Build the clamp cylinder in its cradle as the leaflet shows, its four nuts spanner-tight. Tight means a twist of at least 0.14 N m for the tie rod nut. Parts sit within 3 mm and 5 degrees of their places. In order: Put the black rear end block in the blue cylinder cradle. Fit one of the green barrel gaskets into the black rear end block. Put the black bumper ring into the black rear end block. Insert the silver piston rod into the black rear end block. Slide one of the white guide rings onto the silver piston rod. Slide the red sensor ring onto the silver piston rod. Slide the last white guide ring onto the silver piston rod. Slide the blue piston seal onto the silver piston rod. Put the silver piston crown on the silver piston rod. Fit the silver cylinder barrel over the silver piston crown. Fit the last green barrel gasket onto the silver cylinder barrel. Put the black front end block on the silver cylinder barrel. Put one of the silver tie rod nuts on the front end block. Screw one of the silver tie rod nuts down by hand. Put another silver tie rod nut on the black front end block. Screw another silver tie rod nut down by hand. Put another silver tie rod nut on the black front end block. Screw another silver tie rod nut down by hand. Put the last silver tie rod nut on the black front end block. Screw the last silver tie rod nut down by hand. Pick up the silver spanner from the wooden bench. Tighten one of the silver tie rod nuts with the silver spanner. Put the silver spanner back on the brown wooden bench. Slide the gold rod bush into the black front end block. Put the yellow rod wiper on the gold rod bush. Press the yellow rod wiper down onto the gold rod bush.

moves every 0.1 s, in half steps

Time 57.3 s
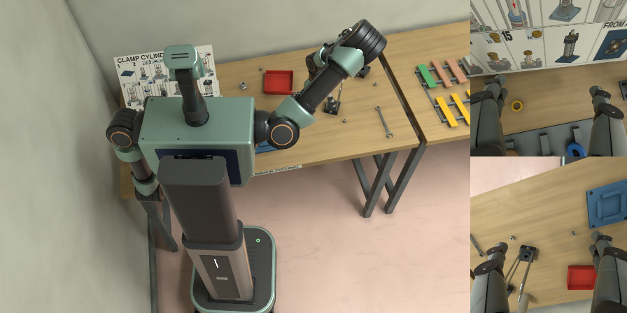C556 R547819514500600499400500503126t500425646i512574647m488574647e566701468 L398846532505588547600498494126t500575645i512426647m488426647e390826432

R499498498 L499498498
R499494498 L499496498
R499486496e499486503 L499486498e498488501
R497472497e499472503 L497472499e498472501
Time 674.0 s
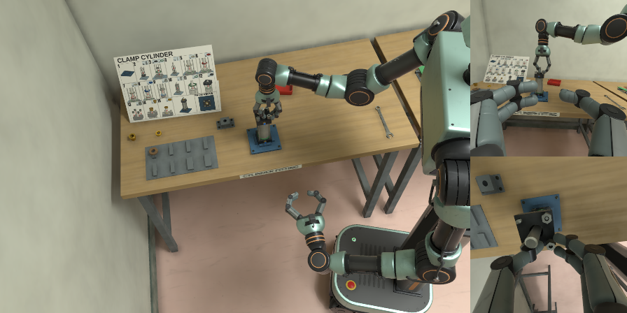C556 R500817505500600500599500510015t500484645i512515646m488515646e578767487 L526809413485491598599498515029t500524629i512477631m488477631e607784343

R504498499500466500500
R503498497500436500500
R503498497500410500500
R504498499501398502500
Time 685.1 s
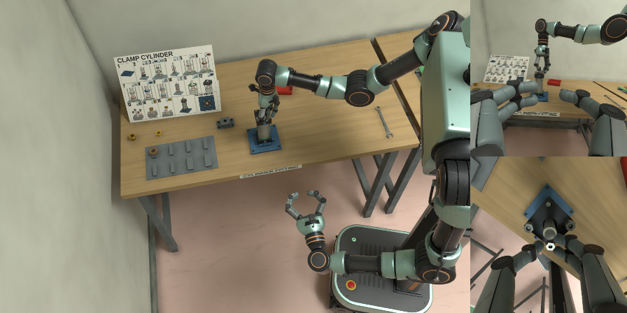C556 R499817503500600500552500586014t500484645i512515647m488515647e578767486 L526809413485491598599498515029t500524629i512477631m488477631e607784343

R504498499498462501500
R503498501500484500500
R503498501
hold
Rt500505500i500495500m500495500
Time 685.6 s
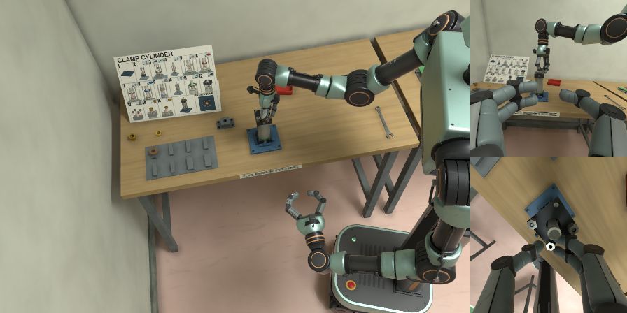C556 R500817503500600500541500591014t500484645i512515647m488515647e578767487 L526809413485491598599498515029t500524629i512477631m488477631e607784343

hold
Ri500495500m500495500
Rt500505500i500494500m500495500
Rt500499500i500494500m500499500
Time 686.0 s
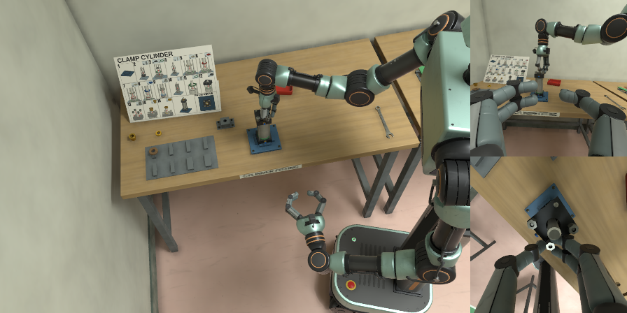C556 R500817503500600500541500591006t500488646i512510647m488511647e578767487 L526809413485491598599498515029t500524629i512477631m488477631e607784343

Rt500501500i500497500m500498500
Rt500504498i500498498m500496498
Rt500508496i500497497m500493497
R502498499501508502500t500507497m500494497
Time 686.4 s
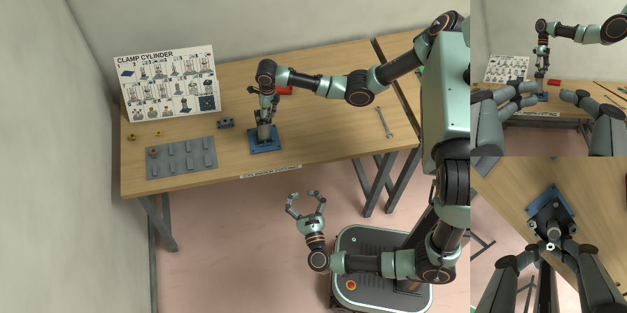C556 R500817503500600500541500591003t500489645i512508646m488509647e578767487 L526809413485491598599498515029t500524629i512477631m488477631e607784343

R502498499501522502500
R501498502500548500500t500506498i500497499
R501498502500578500500
R501496502500598500500m500494498
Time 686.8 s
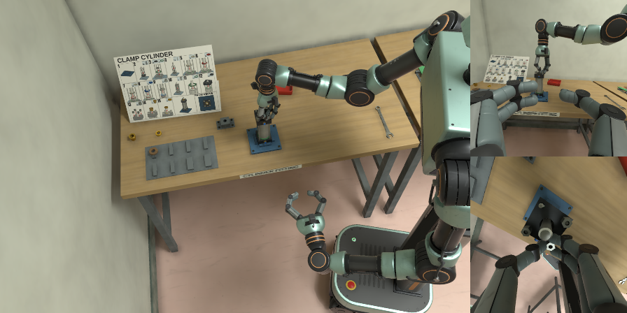C556 R499817504499600501575500566002t500489645i512508646m488509647e578767487 L526809413485491598599498515029t500524629i512477631m488477631e607784343

R501496502500604500500t500507498i500496499
R503496501500592500500t500508497i500495498m500493497
R503498501501568502500m500492497
R502498499500538500500t500504498i500497499m500496498
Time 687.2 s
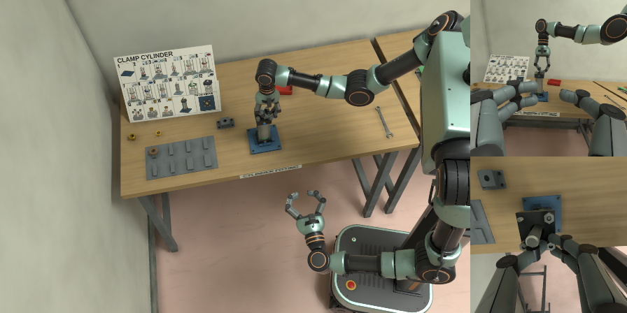C556 R500817505500600501599500513002t500490645i512508646m488509647e578767487 L526809413485491598599498515029t500524629i512477631m488477631e607784343

R504496499500516500500t500499500i500501500m500500501
R502498499500504500500t500498500i500502500m500502500
R502498499t500497500i500503500m500503500
Rt500496500i500504500m500504500
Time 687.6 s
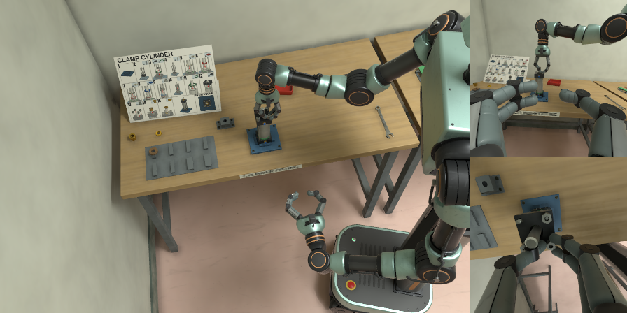C556 R500817505500600501600500509006t500488645i512509646m488511647e578767487 L526809413485491598599498515029t500524629i512477631m488477631e608784343

Ri500504500m500504500
Ri500504500
Ri500503500
hold
hold
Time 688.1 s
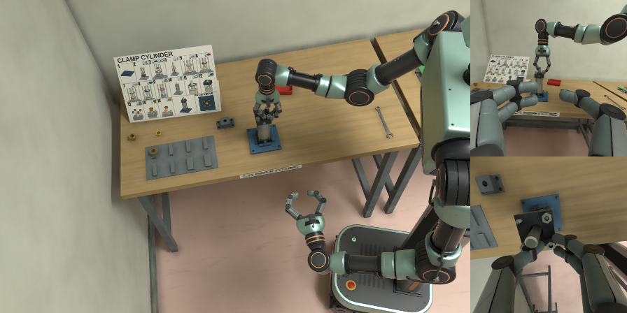C556 R500817505500600501600500510013t500484646i512514646m488515647e578767487 L526809413485491598599498515029t500524629i512477631m488477631e607784343

R502498499500492500500
R502498499500476500500
R503498501500450500500
R504498501500422500500
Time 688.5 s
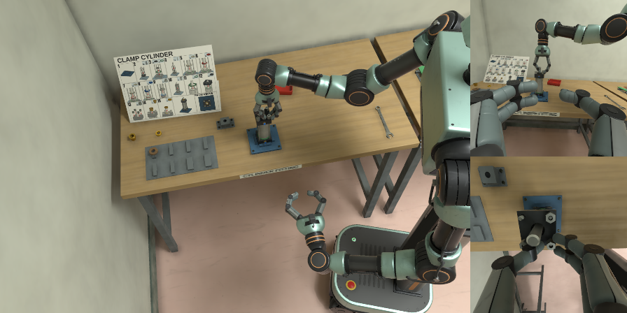C556 R500817504500600501596500527014t500484646i512514646m488515647e578767487 L526809413485491598599498515029t500524629i512477631m488477631e607784343

R504498499500402500500
R506498498500396500500
R506498498500410500500
R504498499498436501500i500501500
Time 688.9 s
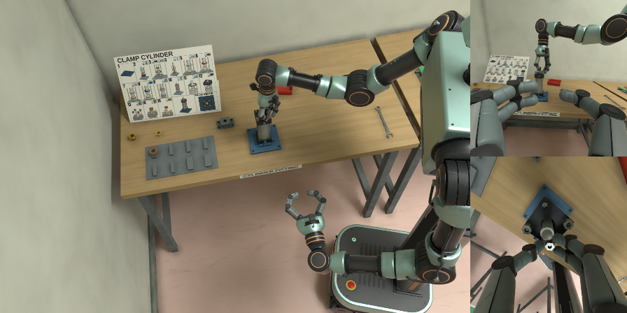C556 R500817504500600501557500582014t500484646i512514646m488515647e578767487 L526809413485491598599498515029t500524629i512477631m488477631e607784343

R501498497498462501500
R502498499500484500500
hold
hold
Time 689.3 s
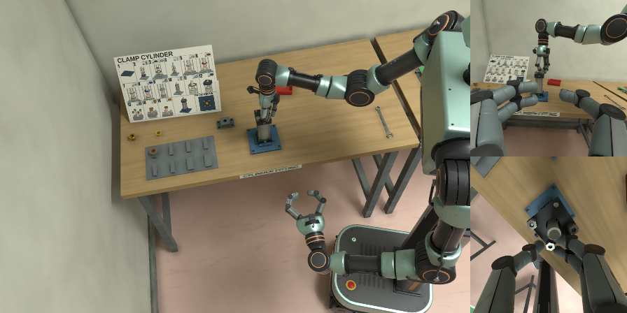C556 R500817503500600500541500591014t500484646i512515646m488515647e578767487 L526809413485491598599498515029t500524629i512477631m488477631e607784343

Rt500505500i500496500m500495499
Rm500494499
Rt500505500i500496500
Rt500503500i500495500m500495500
R503498501501502502500t500500499m500501500
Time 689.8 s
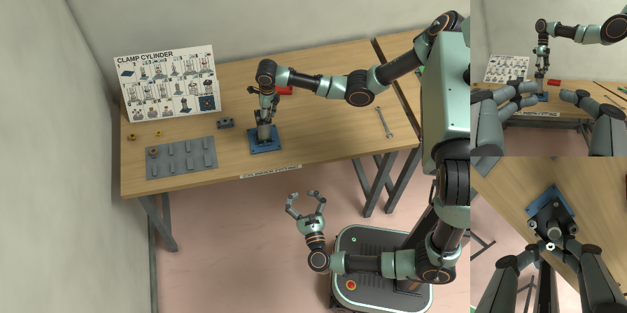C556 R500817503500600500541500591006t500488646i512511647m488511647e578767487 L526809413485491598599498515029t500524629i512477631m488477631e607784343

R503498501501516502500i500495500m500501500
R503498501500534500500i500495500
R500498500500564500500t500502500i500499500m500499500
R500498500500590500500t500505499i500498499m500496499
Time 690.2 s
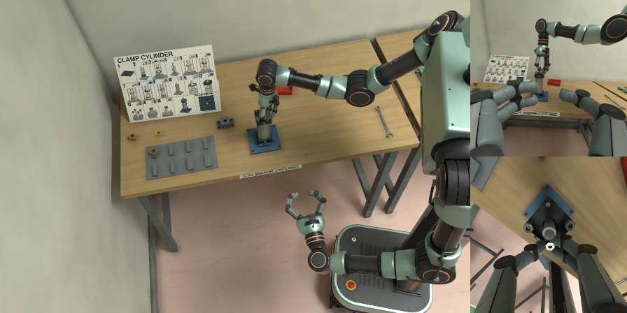C556 R499817504499600500563500578006t500487646i512508647m488512647e578767487 L526809413485491598599498515029t500524629i512477631m488477631e607784343

R503498501500602500500t500509497i500496497m500493498
R503498501500600500500t500509496i500494497m500491497
R503498501500580500500t500508497i500495498m500493497
R504498501500552500500t500506498i500498499m500495498
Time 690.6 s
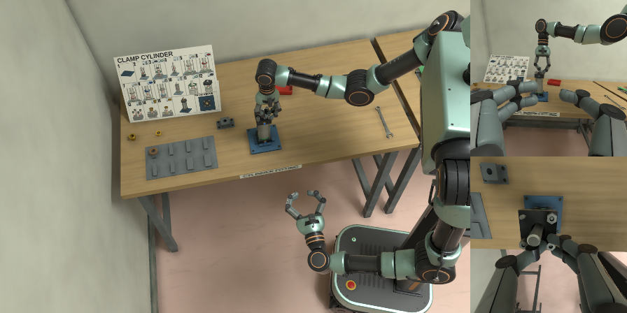C556 R500817505500600501598500521002t500489645i512506645m488511647e578767487 L526809413485491598599498515029t500524629i512477631m488477631e608784343

R504498501500526500500t500502499i500501500m500498499
R504498499t500499500i500502500m500501500
Rt500498500i500503500m500502500
Rt500497500i500505501m500504500
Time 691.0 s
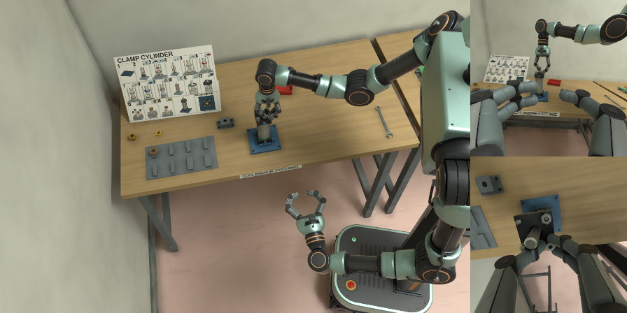C556 R500817505500600501600500510005t500487646i512507645m488512647e578767487 L526809413485491598599498515029t500524629i512477631m488477631e608784343

Rt500496500i500505501m500504500
Ri500505501
Ri500504500m500501500
R502498499500498500500i500503500
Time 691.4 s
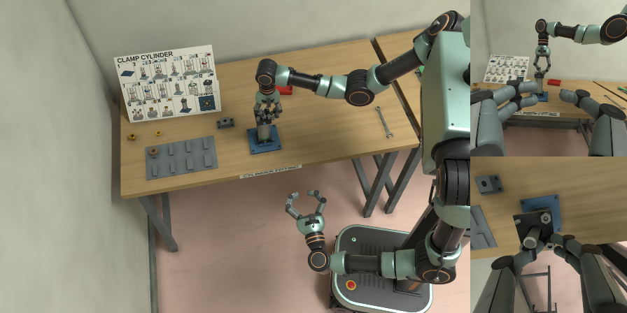C556 R500817505500600501600500510013t500484646i512512646m488516647e578767487 L526809413485491598599498515029t500524629i512477631m488477631e608784343

R502498499500484500500i500501500
R500498500501466502500i500502500
R502496499501436502500
R503498497500410500500t500501500
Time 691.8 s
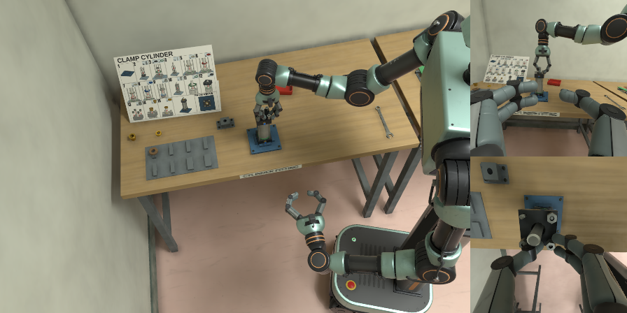C556 R500817504499600501594500534015t500483646i512514646m488516647e579767487 L526809413485491598599498515029t500524629i512477631m488477631e607784343

R503498497500396500500
R503498497500398500500i500501501
R503496497500422500500
R503498497500448500500
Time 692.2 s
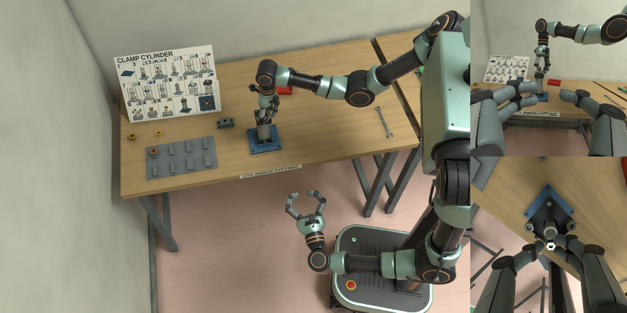C556 R499817503499600501556500583014t500484646i512515646m488516647e579768486 L526809413485491598599498515029t500524629i512477631m488477631e607784343

R502498499500474500500
hold
hold
Rt500505500i500495500m500495500
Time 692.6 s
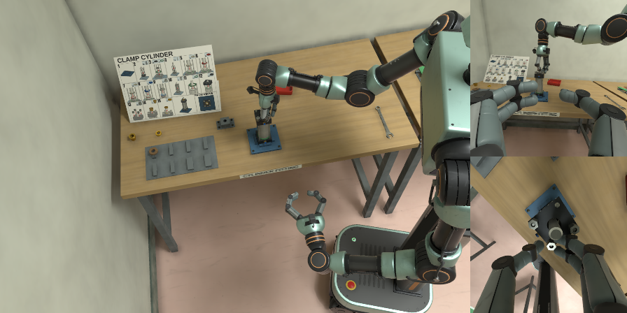C556 R499817503499600500541500591014t500484646i512515647m488516647e578767486 L526809413485491598599498515029t500524629i512477631m488477631e607784343

Ri500494500m500494500
Rt500506500i500494500
Rt500506500i500494500m500499500
R504498499500502500500t500501499i500493499m500500499
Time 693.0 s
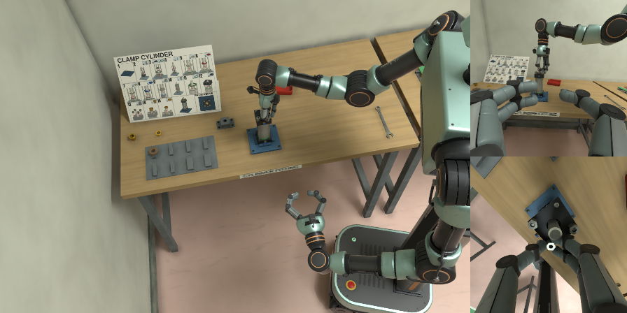C556 R499817503499600500541500591006t500489646i512510648m488512648e578767486 L526809413485491598599498515029t500524629i512477631m488477631e607784343

R504498499500516500500t500503498i500497498m500496498
R504498499500534500500t500506497i500496498m500492498
R503498501498564501500t500508497i500497498m500491498
R503498501498590501500t500509497i500495498
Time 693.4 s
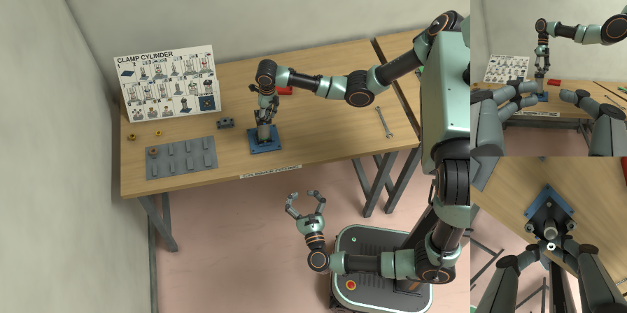C556 R499817503499600500563500578004t500489646i512509647m488511647e579768486 L526809413485491598599498515029t500524629i512477631m488477631e607784343

R503496501500602500500t500507497i500496498m500494497
R503498501500600500500
R503498501500578500500t500508497i500495498
R504498501500550500500t500506497i500496498m500495498
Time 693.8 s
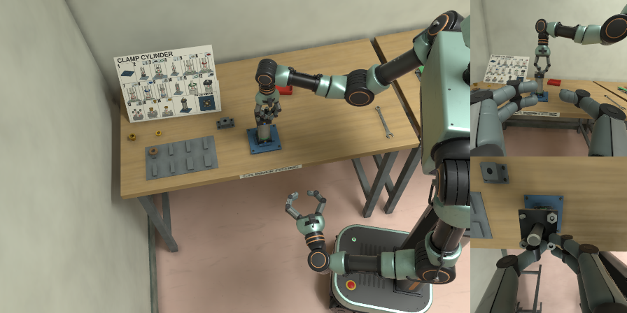C556 R500817504499600500597500526003t500490646i512508647m488510647e578767487 L526809413485491598599498515029t500524629i512477631m488477631e608784343

R504498499500526500500t500502500i500499500m500498500
R504498499t500499500i500501500m500501500
Rt500498500i500503500m500502500
Rt500497500i500504500m500503500
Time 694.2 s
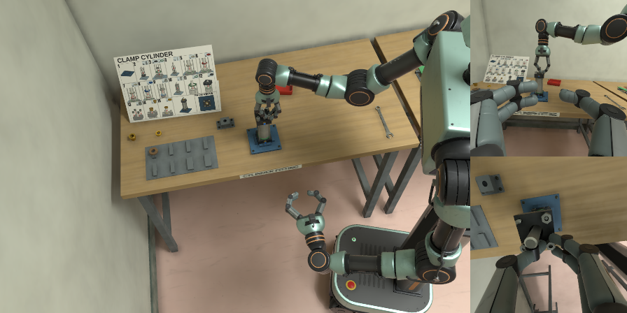C556 R500817505500600500600500509005t500488646i512509647m488511647e578767487 L526809413485491598599498515029t500524629i512477631m488477631e608784343

Rt500496499i500505500m500505500
Rt500496499i500506500m500504500
Ri500505500m500502500
R502498499500498500500t500499500i500503500
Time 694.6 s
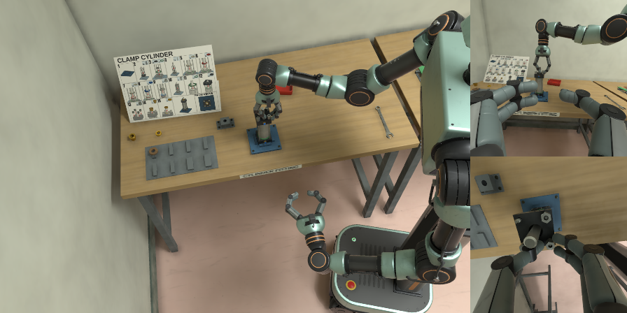C556 R500817505500600500600500510014t500484645i512514646m488515647e578767487 L526809413485491598599498515029t500524629i512477631m488477631e608784343

R502498499500484500500i500501500
R502496499500466500500i500499500
R502496499500436500500
R503496497501410502500
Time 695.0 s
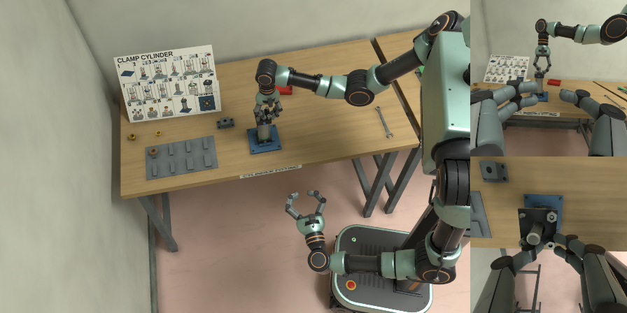C556 R500817504500600500596500527015t500484645i512516646m488516647e578767487 L526809413485491598599498515029t500524629i512477631m488477631e607784343

R503498497501398502500
R505498496500398500500
R504498499500420500500
R503498501500448500500
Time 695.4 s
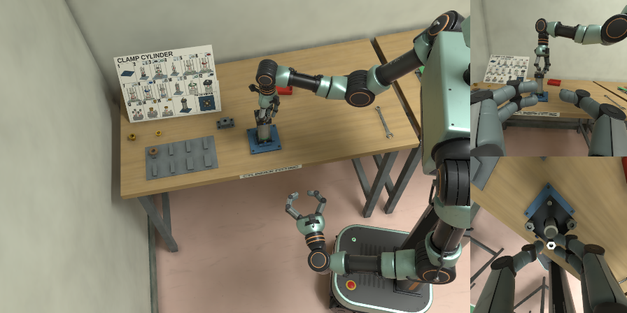C556 R500817503499600500551500586015t500484645i512515646m488516647e579768486 L526809413485491598599498515029t500524629i512477631m488477631e607784343

R503498501500474500500
hold
hold
Rt500504500i500496500m500495500
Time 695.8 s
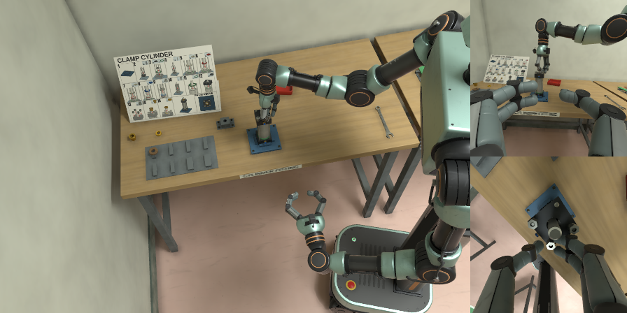C556 R500817503499600500541500591015t500484645i512515646m488516647e579768486 L526809413485491598599498515029t500524629i512477631m488477631e607784343

Rt500505500
Rt500505500i500495500m500494500
Rt500505500i500495500m500494500
Rt500503500i500501500m500499500
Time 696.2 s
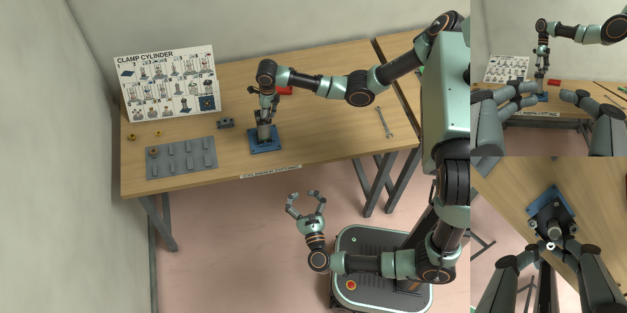C556 R500817503499600500541500591006t500488646i512511647m488511648e579768486 L526809413485491598599498515029t500524629i512477631m488477631e607784343

Rt500503499i500498499m500497499
Rt500506497i500496498m500495497
Rt500508496i500493497m500492496
R502498499500502500500
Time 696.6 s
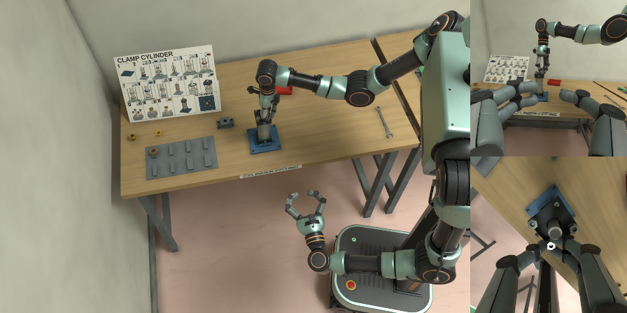C556 R500817503499600500541500591003t500490645i512510646m488510646e579768486 L526809413485491598599498515029t500524629i512477631m488477631e607784343

R503498501500516500500t500505498i500496499m500495498
R503498501500534500500
R503498501500564500500
R503498501500590500500
